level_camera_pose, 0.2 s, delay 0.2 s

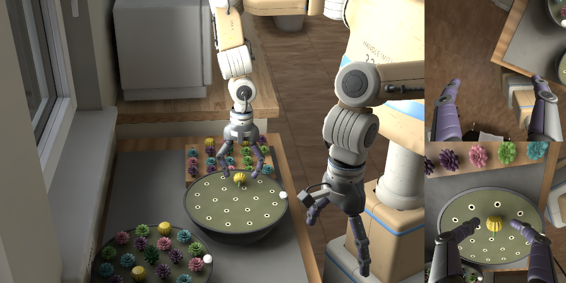R 59 862 1235, -2 99 -14, 99 0 -12, 55, tips 0 -36 146, 0 36 146. L 208 682 757, 0 100 0, -47 0 88, 126, tips 0 75 146, 0 -74 147. Base. Camera 982, -1 53 85, 100 2 0
R515715559498599486599500488055t500500500i500500500 L552671439500600500453500588126t500500500i500500500 B500500500

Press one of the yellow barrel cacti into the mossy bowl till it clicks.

R515716560495591459599500488056
